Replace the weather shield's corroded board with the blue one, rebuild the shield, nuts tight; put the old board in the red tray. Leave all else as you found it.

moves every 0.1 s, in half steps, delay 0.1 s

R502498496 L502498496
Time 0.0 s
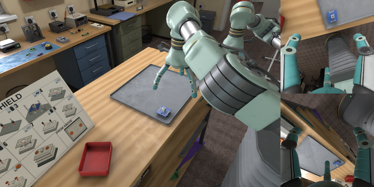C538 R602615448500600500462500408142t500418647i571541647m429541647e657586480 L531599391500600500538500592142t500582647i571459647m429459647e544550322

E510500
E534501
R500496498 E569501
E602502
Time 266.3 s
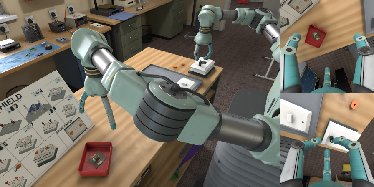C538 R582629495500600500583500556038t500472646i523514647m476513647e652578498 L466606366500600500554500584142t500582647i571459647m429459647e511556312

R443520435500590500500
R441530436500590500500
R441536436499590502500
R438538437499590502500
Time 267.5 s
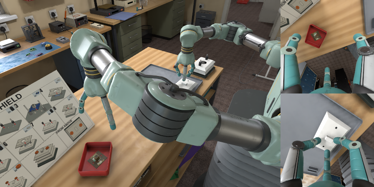C538 R556643469500600501576500436039t500472646i524514646m476513647e622592494 L466606366500600500554500584142t500582647i571459647m429459647e511556312

hold
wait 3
R503498500
R504498501
hold
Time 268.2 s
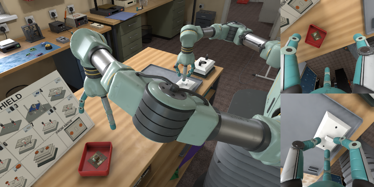C538 R556643468500600500576500435039t500472646i524514646m476513647e622592494 L466606366500600500554500584142t500582647i571459647m429459647e511556312

hold
hold
R501516498
R500532497
R501542496
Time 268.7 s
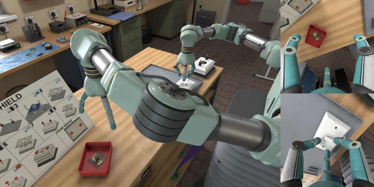C538 R556643469500600500576500435039t500472646i524514646m476513647e622592494 L466606366500600500554500584142t500582647i571459647m429459647e511556312

R503536497
R504526498
R503518500
R501510498
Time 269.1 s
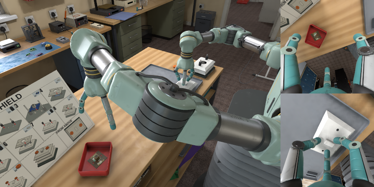C538 R556650468500600500576500436039t500472646i524514646m476513647e622597494 L466606366500600500554500584142t500582647i571459647m429459647e511556312

R501508498
R500504500
R500502500
hold
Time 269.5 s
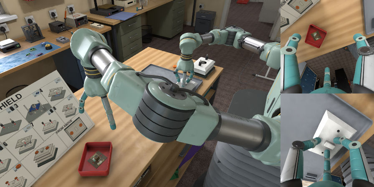C538 R556653468500600500576500435039t500472646i524514646m476513647e622598494 L466606366500600500554500584142t500582647i571459647m429459647e511556312

hold
hold
Rt500505500i496498500m505498500
hold
Ri496498500m505497500
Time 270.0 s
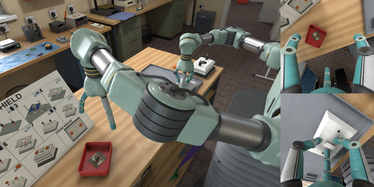C538 R556653468500600500576500435033t500476646i522513646m479512647e622598494 L466606366500600500554500584142t500582647i571459647m429459647e511556312

Rt500505500i496497500m505497500
Ri496497500m505497500
Rt500504500i496497500m505497500
Rt500505500i496498500m505497500
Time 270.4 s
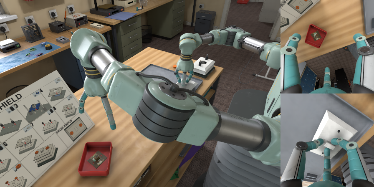C538 R556653468500600500576500435022t500481646i517510647m485509647e622598494 L466606366500600500554500584142t500582647i571459647m429459647e511556312

Ri496498500m505497500
Rt500505500i496498500m501499499
Rt500505500i500501500
Rt500502500i500501499
